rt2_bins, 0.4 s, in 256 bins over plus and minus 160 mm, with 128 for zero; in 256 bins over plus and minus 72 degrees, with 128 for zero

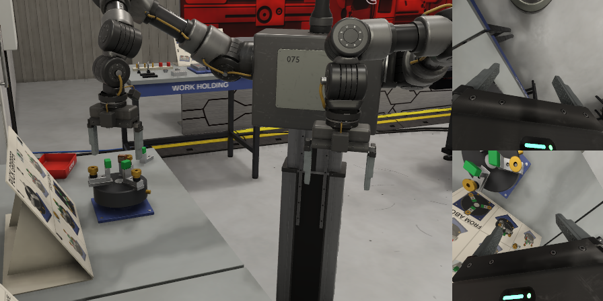R 430 -464 231, 0 0 -100, 0 100 0, 110. L 534 86 256, 0 0 -100, 0 100 0, 110. Base. Camera 1514 98 651, -92 -23 -33, -25 97 1

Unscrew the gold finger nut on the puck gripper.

0 89 113 120 128 128 116 122 128 128 128 128 128 128 0 128 128 128
